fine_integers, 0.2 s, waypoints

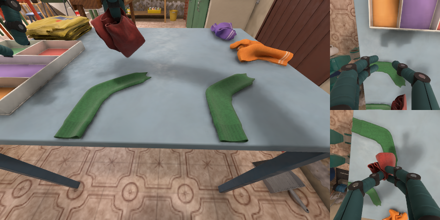R 462 89 174, 0 0 -100, 95 31 0, 0, tips 0 -8 144, 12 8 146, -12 10 146. L 410 272 138, 1 0 -100, 100 -3 1, 30, tips 0 24 146, 12 -23 147, -12 -22 147. Base. Head 0 49. Camera 186 0 213, 66 0 -75, 0 -100 0
46235,8927,17352,18500,25371,-35,0,0,-840,14422,1152,775,14551,-1152,967,14570,40954,27201,13822,22523,21859,111,2984,0,2440,14569,1152,-2267,14684,-1152,-2239,14692,0,0,0,-18,8517

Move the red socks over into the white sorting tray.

46308,8939,17369,18386,25449,-48,0,0,-228,14124,1151,398,14452,-1151,482,14383,40979,27230,13894,22556,21713,120,3022,0,2414,14533,1151,-2307,14703,-1152,-2258,14683,2393,5844,-63,-17,8526
